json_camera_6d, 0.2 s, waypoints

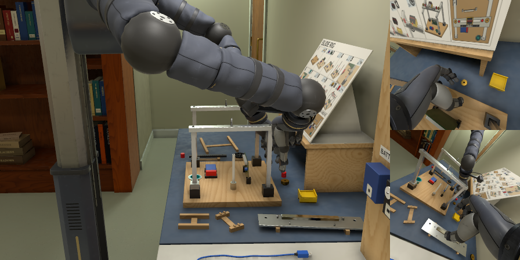R 200 65 897, 3 89 46, 1 -46 89, 41, tips 15 8 125, 15 86 126, 6 43 74, -10 40 66, -22 39 59. L 250 93 1185, 5 100 -1, -69 3 -72, 41, tips 15 -19 125, 24 -75 125, 6 -75 125, -10 -40 66, -22 -39 59. Base. Camera 1362, -2 -95 -30
{"right": {"position": [0.200, 0.065, 0.897], "rotation": [-1.000, 0.017, 0.025, 0.014, -0.462, 0.887], "gripper": 0.041, "thumb": [0.015, 0.008, 0.125], "index": [0.015, 0.086, 0.126], "middle": [0.006, 0.043, 0.074], "ring": [-0.010, 0.040, 0.066], "little": [-0.022, 0.039, 0.059]}, "left": {"position": [0.250, 0.093, 1.185], "rotation": [0.718, -0.049, -0.695, -0.694, 0.028, -0.719], "gripper": 0.041, "thumb": [0.015, -0.019, 0.125], "index": [0.024, -0.075, 0.125], "middle": [0.006, -0.075, 0.125], "ring": [-0.010, -0.040, 0.066], "little": [-0.022, -0.039, 0.059]}, "base": [0.000, 0.000, 0.000]}

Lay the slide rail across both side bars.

{"right": {"position": [0.200, 0.065, 0.897], "rotation": [-1.000, 0.018, 0.025, 0.014, -0.462, 0.887], "gripper": 0.041, "thumb": [0.015, 0.009, 0.125], "index": [0.015, 0.086, 0.126], "middle": [0.006, 0.043, 0.074], "ring": [-0.010, 0.040, 0.066], "little": [-0.021, 0.039, 0.059]}, "left": {"position": [0.253, 0.103, 1.188], "rotation": [0.714, -0.048, -0.698, -0.698, 0.025, -0.716], "gripper": 0.042, "thumb": [0.015, -0.019, 0.125], "index": [0.024, -0.075, 0.125], "middle": [0.006, -0.074, 0.125], "ring": [-0.010, -0.040, 0.066], "little": [-0.021, -0.039, 0.059]}, "base": [0.000, 0.000, 0.000]}
